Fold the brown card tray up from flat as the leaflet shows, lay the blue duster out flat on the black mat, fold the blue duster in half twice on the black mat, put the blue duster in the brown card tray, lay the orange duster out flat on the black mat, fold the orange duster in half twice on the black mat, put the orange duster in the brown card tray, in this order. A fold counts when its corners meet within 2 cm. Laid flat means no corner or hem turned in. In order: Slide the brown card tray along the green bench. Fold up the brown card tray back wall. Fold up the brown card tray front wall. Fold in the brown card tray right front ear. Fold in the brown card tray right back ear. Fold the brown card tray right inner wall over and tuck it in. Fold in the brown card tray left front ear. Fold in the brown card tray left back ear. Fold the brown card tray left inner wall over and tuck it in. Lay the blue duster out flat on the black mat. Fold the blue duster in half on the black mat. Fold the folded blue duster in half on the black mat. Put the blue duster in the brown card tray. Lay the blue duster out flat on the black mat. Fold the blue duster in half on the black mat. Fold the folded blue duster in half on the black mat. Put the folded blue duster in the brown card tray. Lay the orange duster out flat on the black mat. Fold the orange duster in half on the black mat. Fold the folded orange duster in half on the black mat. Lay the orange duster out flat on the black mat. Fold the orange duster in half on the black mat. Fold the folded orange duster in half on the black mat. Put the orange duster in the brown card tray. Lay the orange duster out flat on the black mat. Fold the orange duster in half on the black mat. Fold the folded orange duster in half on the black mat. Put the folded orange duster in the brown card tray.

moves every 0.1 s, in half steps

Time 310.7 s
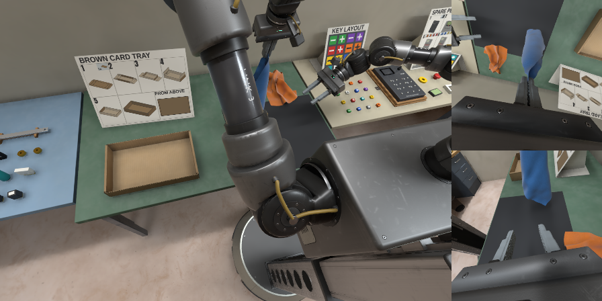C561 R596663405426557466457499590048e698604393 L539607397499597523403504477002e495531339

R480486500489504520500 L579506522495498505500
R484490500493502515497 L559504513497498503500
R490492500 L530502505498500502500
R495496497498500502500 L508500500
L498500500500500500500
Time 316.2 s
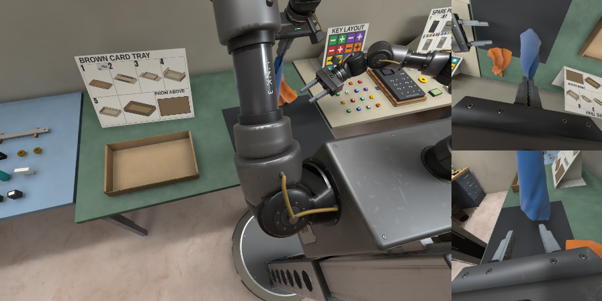C561 R592661405420547464459500591050e699609392 L552608401495598520403500475002e509531345

hold
hold
hold
hold
hold
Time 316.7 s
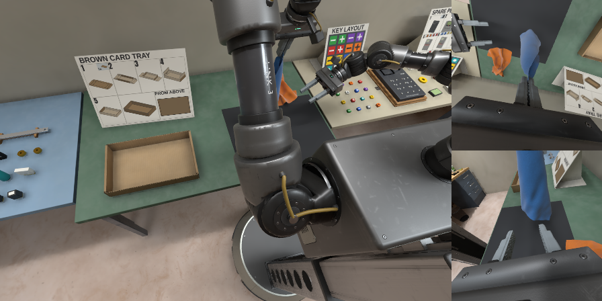C561 R592661405420547464459500591050e699609392 L552608401495598520403500475002e509531345

hold
hold
hold
hold
hold
L500498498499512504500
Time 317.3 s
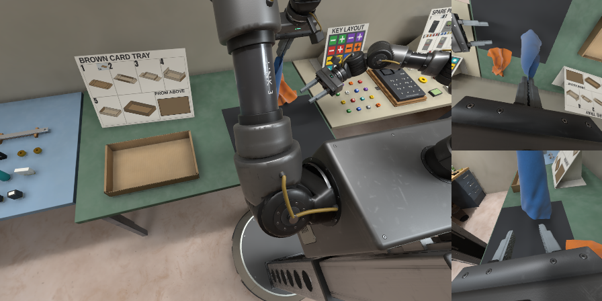C561 R592661405420547464459500591050e699609392 L552608401495598520403500475002e509531345

L500498498499526506500
L502498498498538508500
L500500500498544510500
L500500500497552512500
L500500500497558512500
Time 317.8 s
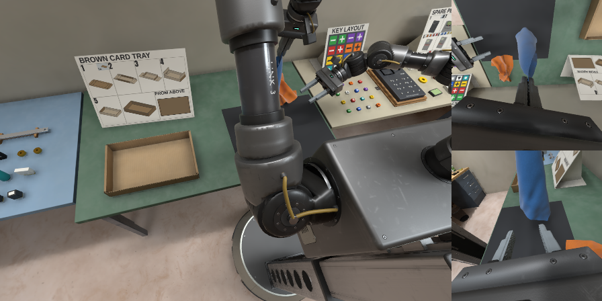C561 R592661405420547464459500591050e699609392 L552608401495598520400494502002e510529344

L502500498495564511500e508488490
L500500500497566514500
L500500500497570514500
L500500498497572514500
L500498500497574516500
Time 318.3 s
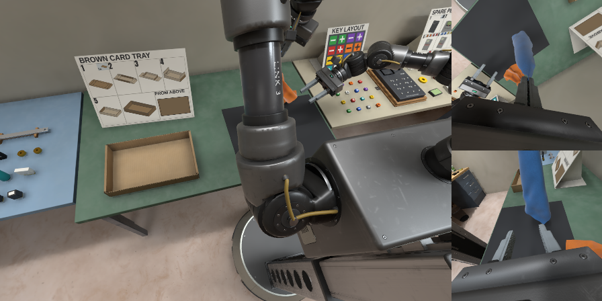C561 R592661405420547464459500591050e699609392 L552608401495598520422484561002e512527342

L498498500497576516500
L498500500497576516500
L500500500497574516500e513486489
L500500500497572514500
L500498498495570513500
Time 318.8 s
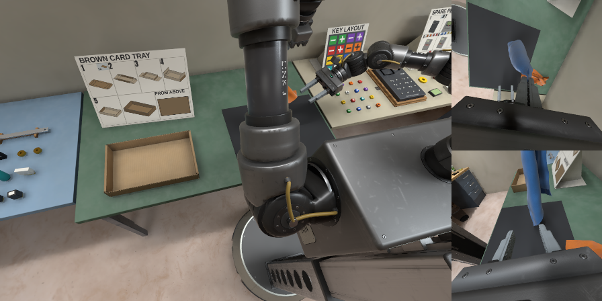C561 R592661405420547464459500591050e699608392 L552608401495598520477479595002e515524339

L500500498495566513500
L500500500497562514500
L500500500497556512500
L500498498498550510500
L500498498498542508500
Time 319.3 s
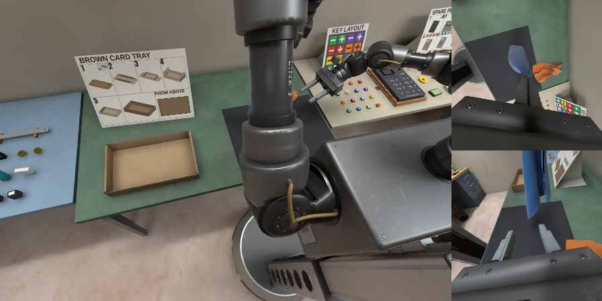C561 R592661405420547464459500591050e699609392 L552608401495598520528482594002e517522338

L500500500499534506500
L500500500499520504500
L500500500500508502500
hold
hold
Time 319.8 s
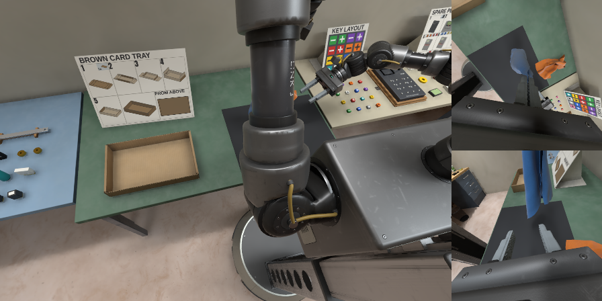C561 R592661405420547464459500591050e699609392 L552608401495598520544484589002e517521337

hold
hold
hold
hold
hold
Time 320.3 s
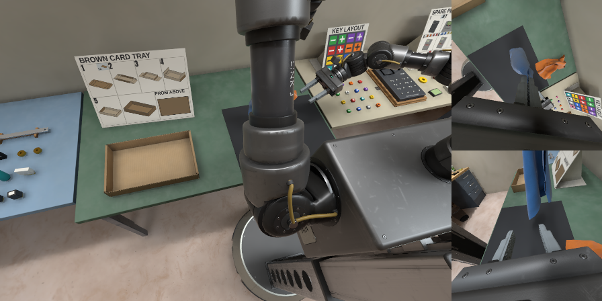C561 R592661405420547464459500591050e699609392 L552608401495598520543484589002e517521337

hold
hold
hold
hold
hold
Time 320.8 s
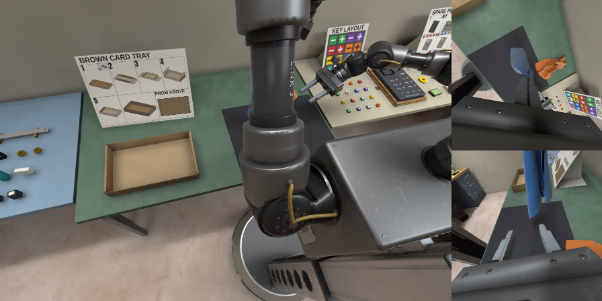C561 R592661405420547464459500591050e699609392 L552608401495598520543484589002e517521337

hold
hold
L500500500500502500500
hold
hold
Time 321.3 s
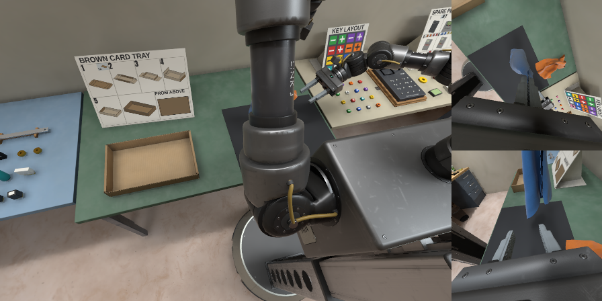C561 R592661405420547464459500591050e699609392 L552608401495598520544484588002e517521337

hold
hold
hold
hold
hold
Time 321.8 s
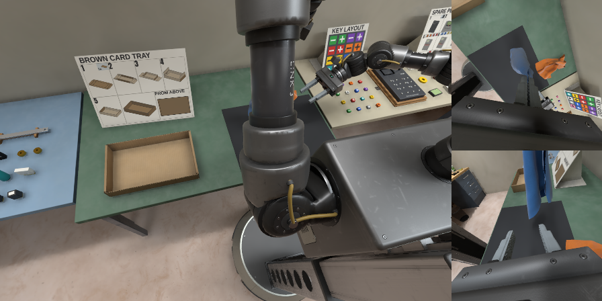C561 R592661405420547464459500591050e699609392 L552608401495598520544484588002e517521337

hold
hold
hold
hold
hold
